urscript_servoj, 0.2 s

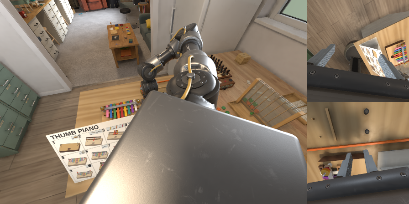R joints 74 80 -108 131 -64 -24 89, 273 -447 881, 1 0 -100, -73 69 0, 29. L joints 127 -10 -141 43 -84 66 129, 624 108 1279, 0 0 -100, 0 -100 0, 110. Torso joints 813. Head -66 52. Camera 81 -69 1502, 25 -56 -79, -91 -41 0
servoj([1.2843, 1.4020, -1.8842, 2.2907, -1.1250, -0.4223, 1.5575]) # right
rq_move(187) # right
servoj([2.2193, -0.1824, -2.4663, 0.7582, -1.4660, 1.1434, 2.2545]) # left
rq_move(0) # left
set_torso([0.813])
set_head([-1.1529, 0.9062])

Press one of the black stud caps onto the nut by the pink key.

servoj([1.1780, 1.4405, -1.9270, 2.3243, -1.0056, -0.5289, 1.5613]) # right
servoj([2.2187, -0.1845, -2.4711, 0.7562, -1.4633, 1.1473, 2.2549]) # left
set_head([-1.1510, 0.9063])
